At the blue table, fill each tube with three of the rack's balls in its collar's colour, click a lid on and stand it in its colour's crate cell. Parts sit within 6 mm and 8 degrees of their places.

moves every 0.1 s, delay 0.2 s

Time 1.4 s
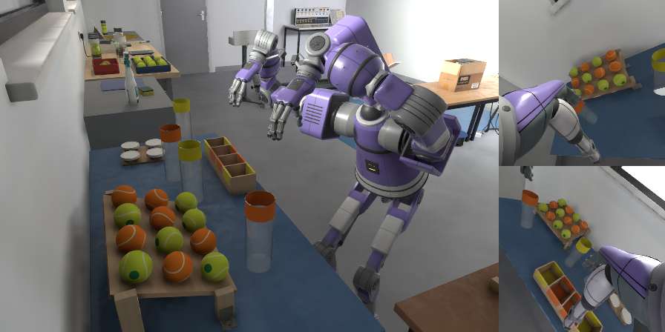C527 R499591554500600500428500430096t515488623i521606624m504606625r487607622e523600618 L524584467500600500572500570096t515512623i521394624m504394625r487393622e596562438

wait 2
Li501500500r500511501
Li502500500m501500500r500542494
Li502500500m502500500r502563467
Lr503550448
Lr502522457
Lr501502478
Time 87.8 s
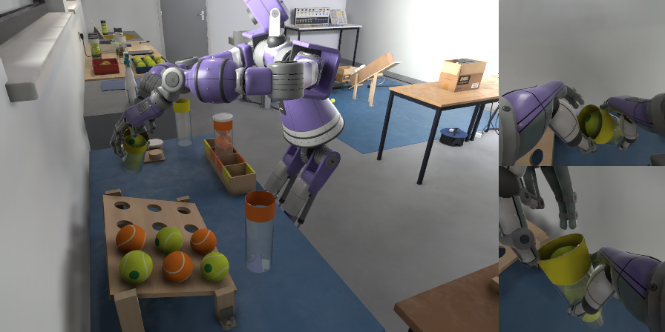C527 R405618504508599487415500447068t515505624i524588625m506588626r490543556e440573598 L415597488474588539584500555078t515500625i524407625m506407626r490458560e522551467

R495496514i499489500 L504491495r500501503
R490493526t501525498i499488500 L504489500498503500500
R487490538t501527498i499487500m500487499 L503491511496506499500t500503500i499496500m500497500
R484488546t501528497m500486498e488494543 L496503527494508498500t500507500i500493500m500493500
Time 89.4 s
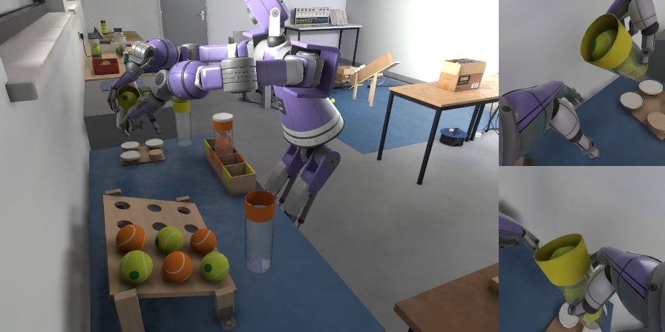C527 R381601572508599487415500447067t515506624i523588625m506588626r490543556e438567656 L403617539494599516599504511092t515507625i524400625m506400626r490460566e488554491

R482486550i499487500e509495520 L487521546493511499500
R484487546i498486499e508495517 L489520542493510499500
R485488543t502530496i498485499m500485497e507494514 L490518538494509499500
R489493531 L493513527496506500500
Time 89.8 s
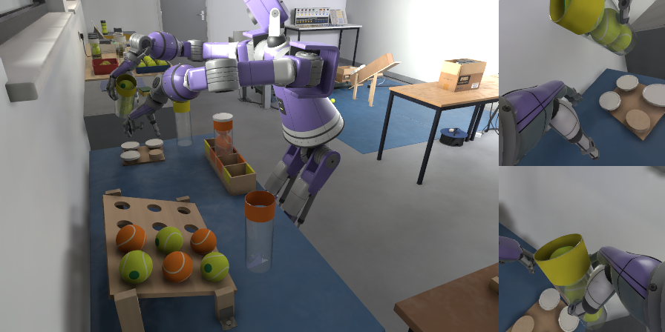C527 R373595594508599486415500447068t515506624i524588625m506588626r490543556e442564666 L398626559499600506600501494092t515507625i524400625m506400626r490460566e477558508

R493494519 L495506517498503500500
R497497508 L498504508499502500500
Rt501529496i499486499m500486498
hold
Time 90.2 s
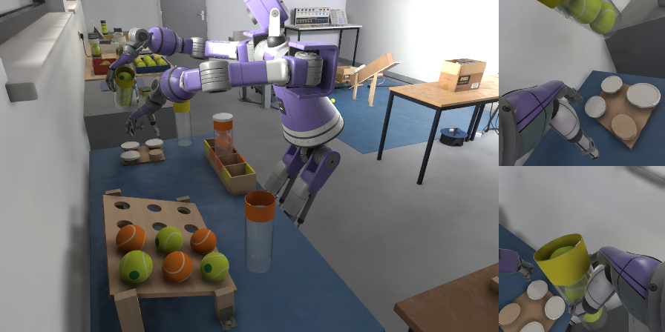C527 R369593606508599486415500447067t515506624i523588625m506588626r490543556e443563668 L395631569501600500599500486092t515507625i524400625m506400626r490460566e473562517

Rt501528497
hold
Rt501526498i499488500m500487499
Rt501525498m500488499 B503498500
B510491500
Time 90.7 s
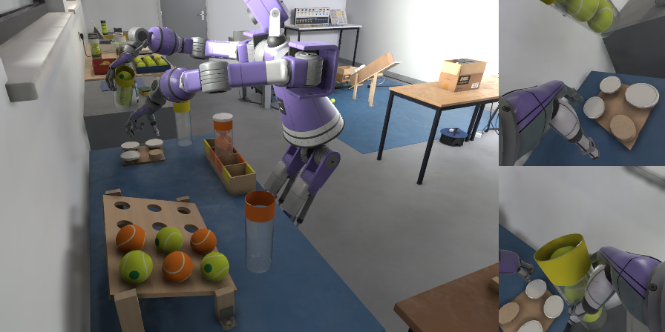C527 R368592606508599487415500447068t515505624i523588625m506588626r490543556e443563668 L395631569500600500599500486092t515507625i524400625m506400626r490460566e473562517

R499500500t501527497i499487500m500486498 B519482500
Rt502530497i499485500m500485498 B527476500
Rt502531496m500484497 B530474500
Ri499484499 B528475500
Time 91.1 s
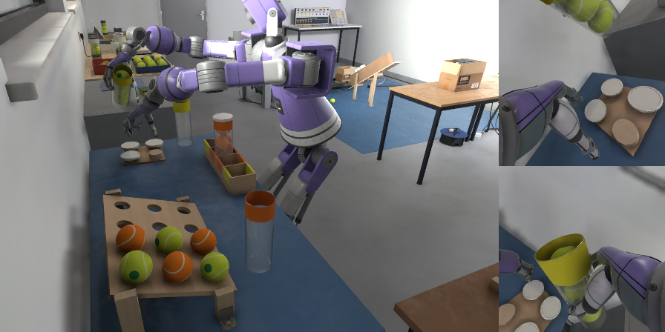C527 R362592608508599487415500447068t515506624i524588625m506588626r490543556e434563671 L389631571500600500599500486092t515507625i524400625m506400626r490460566e465562520

Rt502533495m500483497 B520482500
B509492500
Rt502532496m500484498
hold
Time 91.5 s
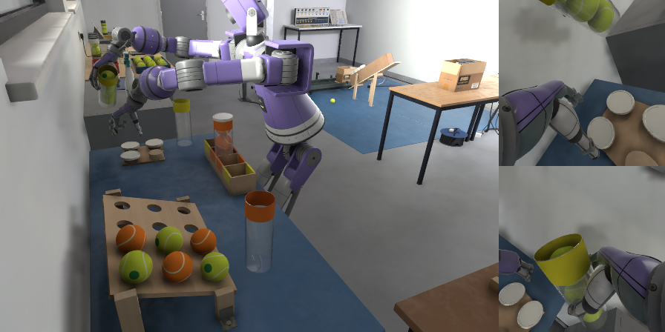C527 R347593614509599487415500447067t515506624i524588625m506588626r490543556e423563675 L374632576500600500599500486092t515507625i524400625m506400626r490460566e453562524

Rt502530496i498486499m500485498
hold
Rt502529497m500486498
Rt502528497
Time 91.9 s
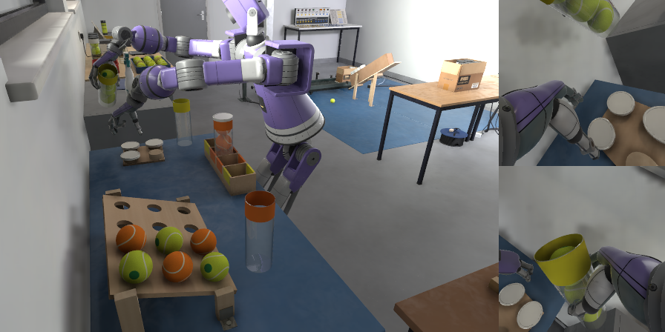C527 R349592613508599487415500447067t515505624i524588625m507588626r490543556e423563675 L376631576500600500599500486092t515507625i524400625m506400626r490460566e454562524

Ri499487500
hold
hold
L500505500
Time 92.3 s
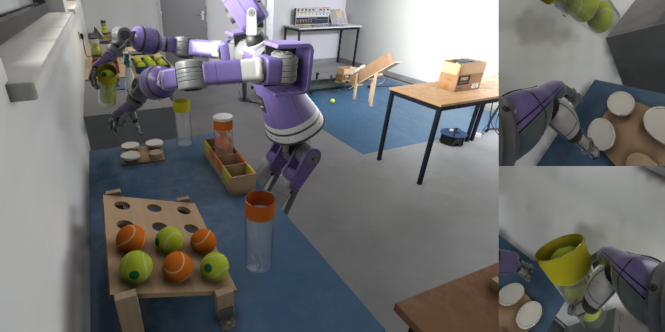C527 R349592613508599487415500447068t515506624i524588625m507588626r490543556e423563675 L375631576500600500599500486092t515507625i524400625m506400626r490460566e453562524

L500511499
L500521498
Rt501529497i499486500m500485498 L500530498
L500536499e501528505
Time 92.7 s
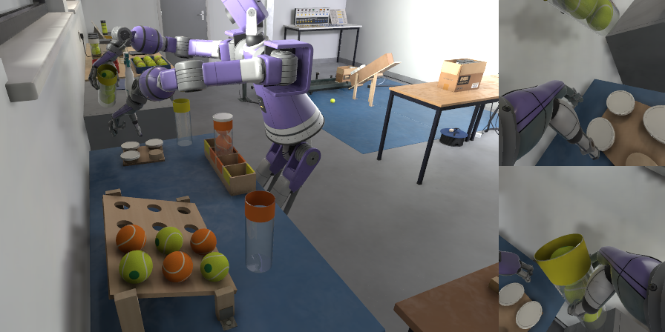C527 R349592613508599487415500447068t515506624i524588625m507588626r490543556e423563675 L375634576500600500599500486092t515507625i524400625m506400626r490460566e453565524

L499537499e503535506
Rt502531496i498485499 L500532499e505534505
Rt502532496m500484498 L500524500e505527504
Rt502533495i498484499 L500518500e504519504
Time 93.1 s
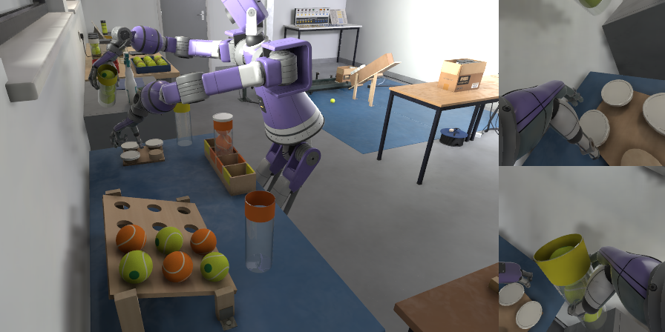C527 R349592613508599487415500447068t515505624i524588626m507588626r490543556e423563675 L375649575501600500599500486092t515507625i524400625m506400626r490460566e455578526

L500514500e503514504
Rt502532496i499485499 L500507500
hold
Rt502530496m500485497
